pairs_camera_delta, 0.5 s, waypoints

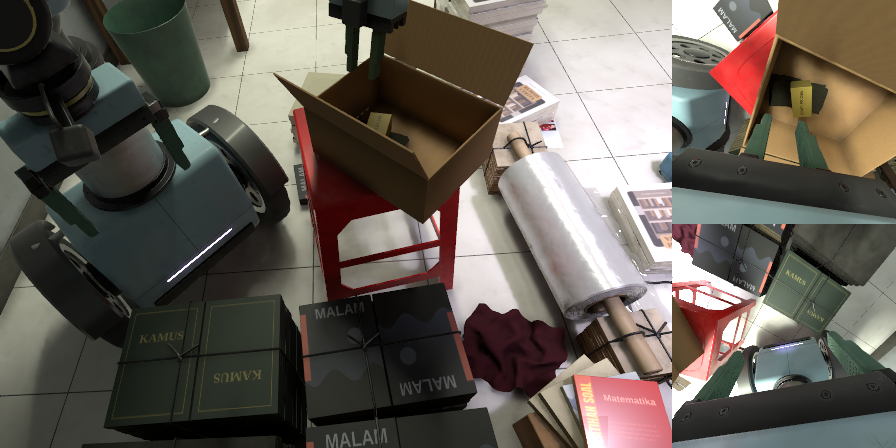R -223 -38 454, 11 56 82, -69 64 -35, 110. L 45 -260 679, -2 69 72, 81 43 -39, 32. Camera 979, -11 -56 -82

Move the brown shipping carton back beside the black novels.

R: position x=+0 y=+0 z=+0 | L: position x=-23 y=-31 z=+26 rotation rx=-3.9 ry=+3.3 rz=+9.6 grip=-3
